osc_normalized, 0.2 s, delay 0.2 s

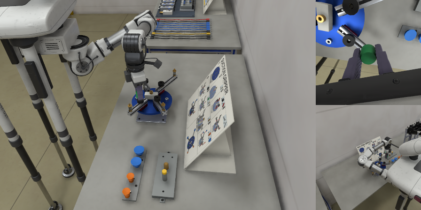R 535 -230 196, 0 -1 -100, 32 -95 1, 26. Base. Camera 661 -1060 820, -5 77 -63, 100 2 -5

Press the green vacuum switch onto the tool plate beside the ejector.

[-0.064, 0.254, -0.027, -0.011, 0.004, -0.068, 1.00, 0.000, 0.000, 0.000]
